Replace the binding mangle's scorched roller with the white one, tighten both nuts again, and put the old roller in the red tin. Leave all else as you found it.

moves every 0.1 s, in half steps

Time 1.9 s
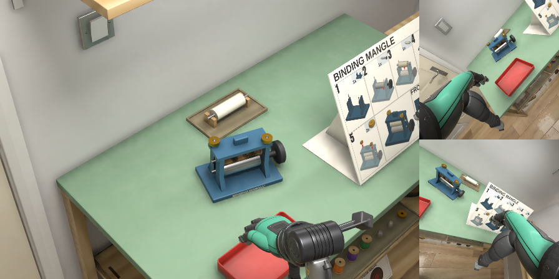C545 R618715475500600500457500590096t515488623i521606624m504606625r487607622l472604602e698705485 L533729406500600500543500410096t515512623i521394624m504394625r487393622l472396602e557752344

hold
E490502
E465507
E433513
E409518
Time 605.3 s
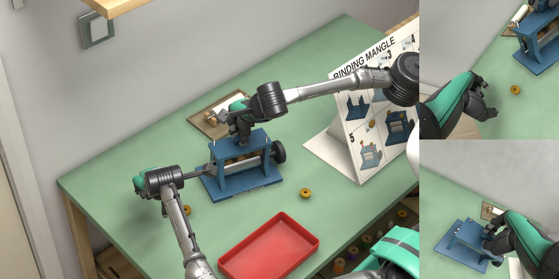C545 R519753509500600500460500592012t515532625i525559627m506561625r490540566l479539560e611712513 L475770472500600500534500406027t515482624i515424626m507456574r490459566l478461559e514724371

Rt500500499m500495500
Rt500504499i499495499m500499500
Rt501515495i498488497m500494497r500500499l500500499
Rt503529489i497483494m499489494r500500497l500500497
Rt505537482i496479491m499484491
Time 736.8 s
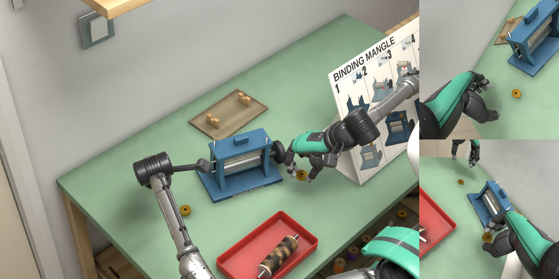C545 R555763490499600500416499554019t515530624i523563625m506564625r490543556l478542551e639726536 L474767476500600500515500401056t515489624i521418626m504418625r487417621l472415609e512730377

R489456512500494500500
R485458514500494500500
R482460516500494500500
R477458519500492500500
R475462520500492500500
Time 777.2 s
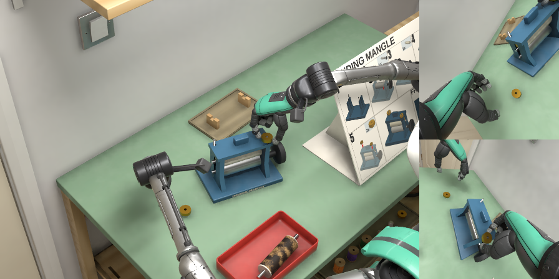C545 R535754510500600500409500541017t516524625i515567626m507544569r490542562l479540556e635724534 L474767476500600500515500401056t515489624i521418626m504418625r487417621l472415609e512730377

Rt485504500i513497500
Rt484508500i515493500
Rt490509500i509492500
Rt499509500i501491499
Rt506510500i495490498
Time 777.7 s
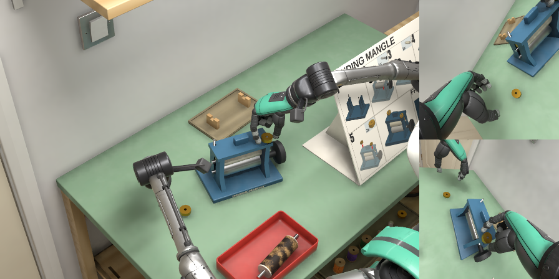C545 R535754510500600500409500541005t498532625i531559626m507544569r490542562l479540556e635724534 L474767476500600500515500401056t515489624i521418626m504418625r487417621l472415609e512730377

Rt509510499i494490497
Rt509506500i495493498
Rt509505499
Rt510505499i495494497
Rt511505498i494494497
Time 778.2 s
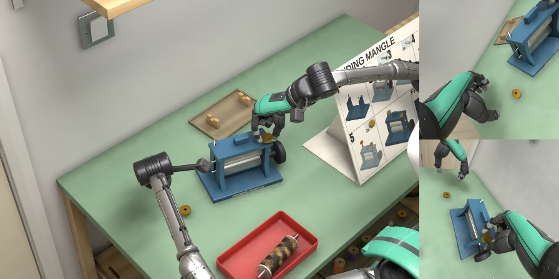C545 R535754510500600500409500541004t503532625i528559626m507544569r490542562l479540556e635724534 L474767476500600500515500401056t515489624i521418626m504418625r487417621l472415609e512730377

Rt512506498i493494497
Rt512507498i492493497
Rt512508498i493492497
Rt510510497i495491497
Rt508511497
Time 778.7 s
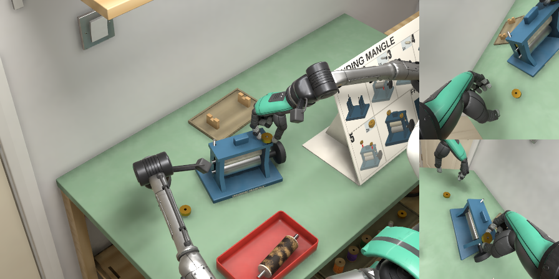C545 R535754510500600500409500540012t513527625i516564626m507544569r490542562l479540556e635724534 L474767476500600500515500401056t515489624i521418626m504418625r487417621l472415609e512730377

Rt504499500i499502500
Rt502496500i499505500
Rt500496500
Rt494497500i505502500
Rt487501500i512498500
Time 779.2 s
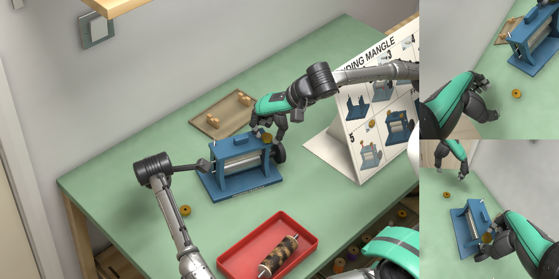C545 R535754510500600500409500541018t515523625i516568626m507544569r490542562l479540556e635724534 L474767476500600500515500401056t515489624i521418626m504418625r487417621l472415609e512730377

Rt483506500i515494500
Rt487509500i511492500
Rt496509499i504492499
Rt504510499i497490498
Rt508510499i494490497
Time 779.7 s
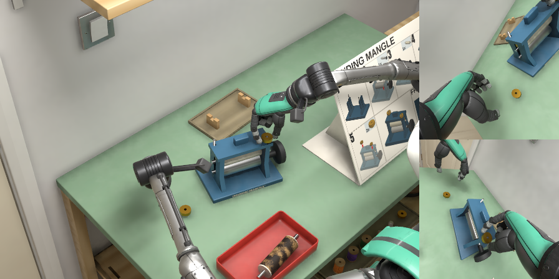C545 R535754510500600500409500541003t500533624i530558625m507544569r490542562l479540556e635724534 L474767476500600500515500401056t515489624i521418626m504418625r487417621l472415609e512730377

Rt509506500i495492498
Rt509506500i495493498
Rt510505499
Rt510505499i494494497
Rt511506498i493494497
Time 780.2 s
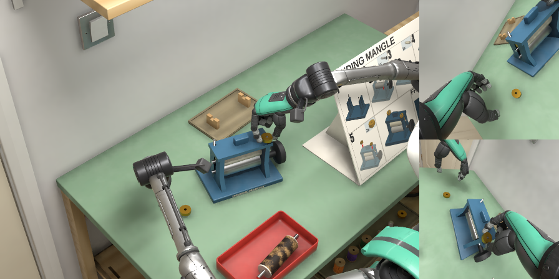C545 R535754510500600500409500540007t504530625i526560626m507544569r490542562l479540556e635724534 L474767476500600500515500401056t515489624i521418626m504418625r487417621l472415609e512730377

Rt512507498i492494497
Rt512508498i493493497
Rt511509497i494491497
Rt509510497
Rt505500500i498500500
